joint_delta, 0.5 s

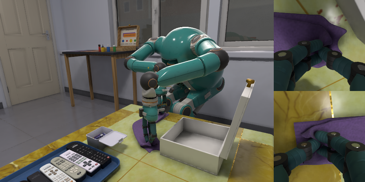R joints 115 8 -77 85 62 -82 83, 412 222 32, 9 17 -98, 94 32 15, 0, tips 0 -7 144, 12 2 146, -12 2 146. L joints 91 79 -56 72 -93 79 92, 627 441 35, 1 -1 -100, 23 97 -1, 0, tips 0 7 144, 12 -3 147, -12 -2 146. Torso joints 137. Base. Camera 965 977 413, -45 -85 -27, -88 48 -3

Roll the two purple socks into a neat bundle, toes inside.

R529512519537527471522528t500485501i500520500m500520500 L514526514492530535425561t500533500i500465499m500463500 B500500500
